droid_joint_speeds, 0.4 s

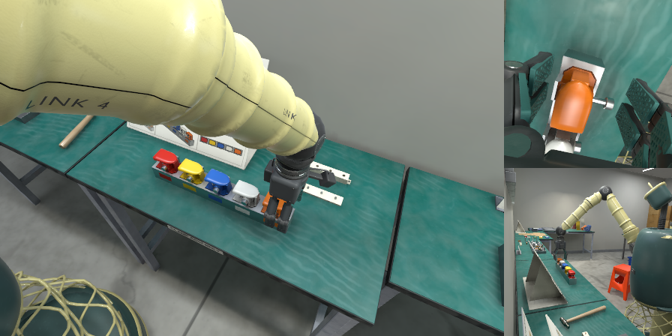R joints 152 22 -4 109 -25 -43 79, 683 -400 81, 0 0 -100, -96 -28 0, 79. Torso joints 464. Base. Camera 377 -571 637, 48 42 -77, 67 -74 1

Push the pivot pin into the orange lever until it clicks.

[-0.03, 0.00, 0.00, 0.02, -0.04, 0.06, 0.03, 0.45, 0.002, 0.000, 0.000, 0.000]
